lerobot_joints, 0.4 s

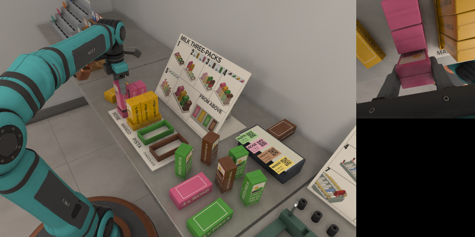R joints -45 -19 115 0 83 -136, 348 285 139, 0 0 -100, 2 -100 0, 48. Base. Camera 80 -555 694, 42 64 -64, 84 -54 0
{"j1.pos": -44.8, "j2.pos": -18.7, "j3.pos": 115.4, "j4.pos": -0.1, "j5.pos": 83.0, "j6.pos": -136.4, "grip.pos": 44, "forward.pos": 0.0, "left.pos": 0.0, "turn_left.pos": 0.0}

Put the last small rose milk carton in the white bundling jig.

{"j1.pos": -44.3, "j2.pos": -18.3, "j3.pos": 116.2, "j4.pos": -0.1, "j5.pos": 81.9, "j6.pos": -136.9, "grip.pos": 40, "forward.pos": 0.1, "left.pos": -0.1, "turn_left.pos": 0.0}
